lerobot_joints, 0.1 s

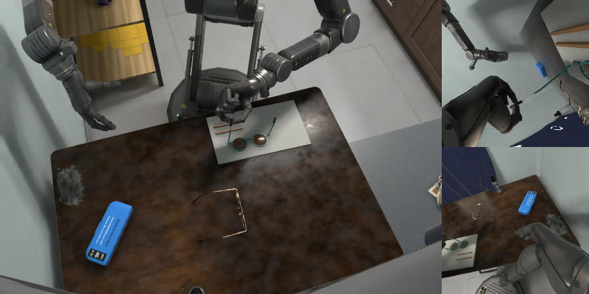R joints 49 59 -45 99 -89 63 -134, 477 -217 185, -29 68 -68, 93 4 -36, 96, tips 15 -12 123, 21 106 124, 4 106 125, -13 107 122, -28 104 102. L joints 2 34 -30 121 11 -13 -70, 464 100 161, 100 0 -4, 0 100 0, 0, tips 17 -36 106, 19 -52 108, 6 -44 65, -10 -42 57, -22 -41 52. Torso joints 294. Base. Camera 966 149 1019, -44 -6 -89, -16 99 1
{"right_j1.pos": 48.8, "right_j2.pos": 58.9, "right_j3.pos": -45.4, "right_j4.pos": 98.8, "right_j5.pos": -88.7, "right_j6.pos": 63.0, "right_j7.pos": -133.8, "right_grip.pos": 100, "right_thumb_x.pos": 15.0, "right_thumb_y.pos": -12.0, "right_thumb_z.pos": 123.1, "right_index_x.pos": 21.1, "right_index_y.pos": 105.6, "right_index_z.pos": 124.2, "right_middle_x.pos": 4.0, "right_middle_y.pos": 106.2, "right_middle_z.pos": 125.3, "right_ring_x.pos": -12.5, "right_ring_y.pos": 106.7, "right_ring_z.pos": 121.6, "right_little_x.pos": -28.1, "right_little_y.pos": 104.4, "right_little_z.pos": 102.2, "left_j1.pos": 2.2, "left_j2.pos": 33.8, "left_j3.pos": -30.5, "left_j4.pos": 121.1, "left_j5.pos": 10.7, "left_j6.pos": -13.2, "left_j7.pos": -70.4, "left_grip.pos": 0, "left_thumb_x.pos": 17.5, "left_thumb_y.pos": -36.0, "left_thumb_z.pos": 106.3, "left_index_x.pos": 19.0, "left_index_y.pos": -52.3, "left_index_z.pos": 108.2, "left_middle_x.pos": 6.4, "left_middle_y.pos": -44.0, "left_middle_z.pos": 65.0, "left_ring_x.pos": -10.4, "left_ring_y.pos": -42.4, "left_ring_z.pos": 57.2, "left_little_x.pos": -21.7, "left_little_y.pos": -41.1, "left_little_z.pos": 52.0, "t1.pos": 293.7, "forward.pos": 0.0, "left.pos": 0.0, "turn_left.pos": 0.0}

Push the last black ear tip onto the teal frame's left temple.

{"right_j1.pos": 48.8, "right_j2.pos": 58.9, "right_j3.pos": -45.4, "right_j4.pos": 98.8, "right_j5.pos": -88.7, "right_j6.pos": 63.0, "right_j7.pos": -133.8, "right_grip.pos": 100, "right_thumb_x.pos": 14.9, "right_thumb_y.pos": -11.9, "right_thumb_z.pos": 123.1, "right_index_x.pos": 21.1, "right_index_y.pos": 105.6, "right_index_z.pos": 124.3, "right_middle_x.pos": 3.9, "right_middle_y.pos": 106.2, "right_middle_z.pos": 125.3, "right_ring_x.pos": -12.6, "right_ring_y.pos": 106.7, "right_ring_z.pos": 121.6, "right_little_x.pos": -28.2, "right_little_y.pos": 104.3, "right_little_z.pos": 102.2, "left_j1.pos": 4.9, "left_j2.pos": 35.2, "left_j3.pos": -31.3, "left_j4.pos": 123.2, "left_j5.pos": 13.9, "left_j6.pos": -20.3, "left_j7.pos": -68.0, "left_grip.pos": 0, "left_thumb_x.pos": 17.5, "left_thumb_y.pos": -40.2, "left_thumb_z.pos": 104.3, "left_index_x.pos": 19.9, "left_index_y.pos": -47.6, "left_index_z.pos": 105.4, "left_middle_x.pos": 6.3, "left_middle_y.pos": -44.0, "left_middle_z.pos": 64.9, "left_ring_x.pos": -10.1, "left_ring_y.pos": -41.8, "left_ring_z.pos": 57.5, "left_little_x.pos": -21.1, "left_little_y.pos": -40.3, "left_little_z.pos": 52.5, "t1.pos": 293.7, "forward.pos": 0.0, "left.pos": 0.0, "turn_left.pos": 0.0}
